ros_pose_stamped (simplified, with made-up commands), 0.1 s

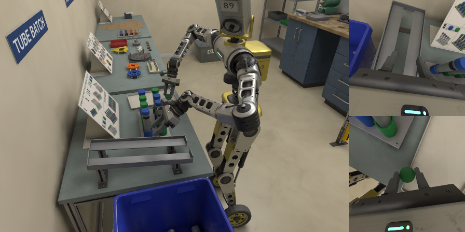R 364 -256 884, 27 27 -92, 69 -72 0, 40. L 476 266 1000, 76 5 -64, 6 -100 0, 53. Base. Camera 482 1165 1665, -9 -83 -55, -99 13 -4
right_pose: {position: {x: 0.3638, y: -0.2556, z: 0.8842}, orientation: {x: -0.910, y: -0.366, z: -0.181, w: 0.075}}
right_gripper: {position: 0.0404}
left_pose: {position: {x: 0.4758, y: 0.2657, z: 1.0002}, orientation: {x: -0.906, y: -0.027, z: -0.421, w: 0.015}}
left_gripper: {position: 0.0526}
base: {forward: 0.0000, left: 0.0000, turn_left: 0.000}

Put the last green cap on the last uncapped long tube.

right_pose: {position: {x: 0.3718, y: -0.2027, z: 0.9117}, orientation: {x: -0.919, y: -0.370, z: -0.126, w: 0.048}}
right_gripper: {position: 0.0303}
left_pose: {position: {x: 0.4762, y: 0.2659, z: 0.9999}, orientation: {x: -0.907, y: -0.027, z: -0.421, w: 0.014}}
base: {forward: 0.0001, left: 0.0000, turn_left: 0.000}
